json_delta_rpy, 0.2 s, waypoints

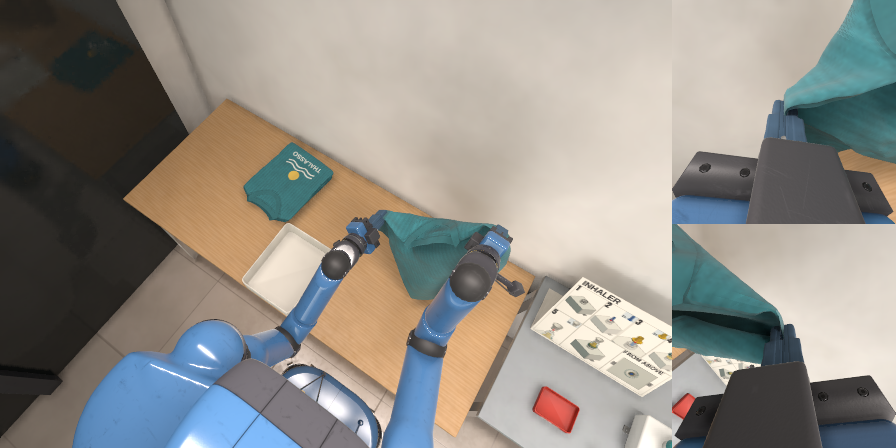R 665 -130 1543, 87 -7 -49, 49 -3 87, 3. L 641 153 1345, 98 -6 -21, -20 -67 -72, 3. Base. Camera 149 -31 2388, 34 24 -91, 57 -82 0

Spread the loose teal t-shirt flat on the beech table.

{"right": {"position": {"x": -6.7, "y": -8.1, "z": 3.4}, "rotation": {"roll": 0.0, "pitch": -1.0, "yaw": 0.5}, "grip": 0.00}, "left": {"position": {"x": -3.6, "y": 10.9, "z": 28.9}, "rotation": {"roll": 7.5, "pitch": 1.1, "yaw": -0.9}, "grip": 0.00}}
